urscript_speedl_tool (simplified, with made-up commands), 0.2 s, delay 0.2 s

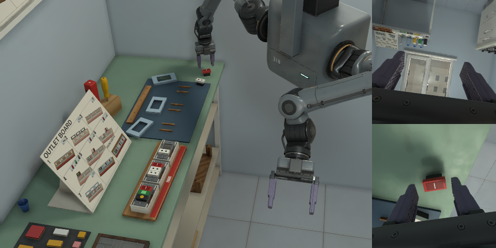R 10 1340 2176, 0 100 0, 98 0 19, 57. L 204 983 879, -22 50 -84, 97 0 -26, 94. Base. Camera 1403, -4 62 78, 100 7 0

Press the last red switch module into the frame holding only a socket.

right: speedl(in_tool([-0.004, -0.003, 0.062, 0.00, 0.00, 0.04]), a=5)
right: rq_move(99)
left: speedl(in_tool([0.000, 0.000, 0.000, 0.00, 0.00, 0.00]), a=5)
left: rq_move(0)
set_base([0.000, 0.000, 0.00])
